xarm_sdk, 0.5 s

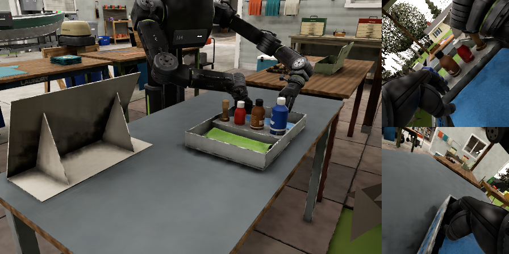R 387 77 825, -19 3 -98, -25 97 7, 3, tips 14 37 100, 17 50 103, 3 55 104, -10 54 102, -24 56 92. L 602 90 891, 5 -21 -98, -22 95 -21, 27, tips 12 -20 104, 18 -58 105, 3 -59 105, -11 -59 102, -23 -60 92. Base. Camera 1243 -851 1260, -74 56 -37, 61 79 0
right.set_servo_cartesian([387.3, 76.7, 824.8, 175.7, -10.0, -164.8])
right.set_gripper_position(31)
right.move_thumb(13.8, 36.8, 99.7)
right.move_index(17.3, 49.7, 103.2)
right.move_middle(3.3, 55.0, 103.7)
right.move_ring(-10.1, 54.1, 101.7)
right.move_little(-23.6, 55.9, 91.7)
left.set_servo_cartesian([602.2, 90.1, 890.8, -167.7, 0.0, -167.1])
left.set_gripper_position(281)
left.move_thumb(12.5, -19.6, 104.4)
left.move_index(17.6, -58.4, 105.0)
left.move_middle(3.1, -59.2, 105.5)
left.move_ring(-10.8, -58.9, 102.3)
left.move_little(-23.3, -60.4, 92.1)
base.move(0.0, 0.0, 0.0)

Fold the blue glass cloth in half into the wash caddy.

right.set_servo_cartesian([385.3, 81.8, 824.6, 175.7, -10.0, -164.8])
right.set_gripper_position(0)
right.move_thumb(13.9, 41.0, 99.0)
right.move_index(17.2, 44.3, 102.3)
right.move_middle(3.3, 49.3, 103.7)
right.move_ring(-10.1, 47.1, 101.8)
right.move_little(-22.7, 49.5, 91.7)
left.set_servo_cartesian([602.3, 90.3, 890.7, -167.6, -0.1, -167.2])
left.set_gripper_position(284)
left.move_thumb(13.0, -19.8, 104.5)
left.move_middle(3.0, -59.0, 105.4)
left.move_ring(-10.8, -59.1, 102.4)
left.move_little(-23.3, -60.6, 92.1)
base.move(-0.2, 0.0, 0.0)
